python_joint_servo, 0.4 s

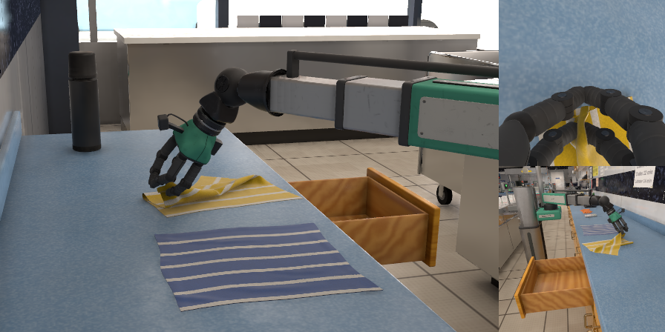R joints 53 96 119 16 -57 22, 591 -630 799, 51 -29 -81, 6 -92 38, 0, tips 19 -2 147, 18 7 148, -18 3 147, -18 -9 149. Torso joints 668. Camera 765 644 1184, -26 -93 -26, -96 26 1
arm.servo_j([0.930, 0.096, 0.119, 0.281, -0.998, 0.389])
arm.gripper.move(0.000)
arm.move_thumb(0.019, -0.002, 0.147)
arm.move_index(0.018, 0.007, 0.148)
arm.move_middle(-0.018, 0.003, 0.147)
arm.move_ring(-0.018, -0.009, 0.149)
torso.move(0.668)

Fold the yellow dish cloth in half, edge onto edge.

arm.servo_j([0.925, 0.098, 0.122, 0.267, -1.044, 0.405])
arm.move_thumb(0.019, 0.027, 0.127)
arm.move_index(0.018, -0.036, 0.116)
arm.move_middle(-0.018, -0.036, 0.117)
arm.move_ring(-0.018, 0.034, 0.118)
